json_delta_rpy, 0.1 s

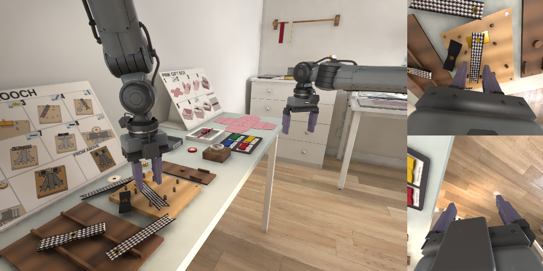R 463 12 74, 0 0 -100, 0 -100 0, 94. L 231 552 55, 0 0 -100, 40 -92 0, 36. Base. Camera -258 500 344, 93 -16 -34, -17 -98 -1

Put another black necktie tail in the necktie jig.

{"left": {"position": {"x": 2.4, "y": 4.6, "z": 2.1}, "rotation": {"roll": 0.1, "pitch": -0.1, "yaw": -3.8}}}
